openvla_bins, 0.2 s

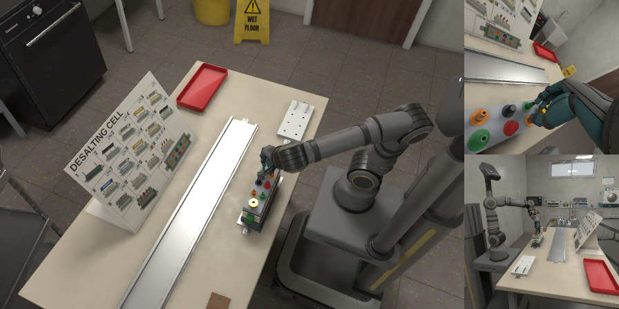R 108 41 1083, 1 59 80, -27 -77 57, 18, tips 12 24 104, 20 54 105, 5 54 105. Base. Camera 1033, 0 -60 -80

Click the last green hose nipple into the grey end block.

128 130 131 128 128 128 57 128 128 128 128 128 128 128 128 128 128 128 128
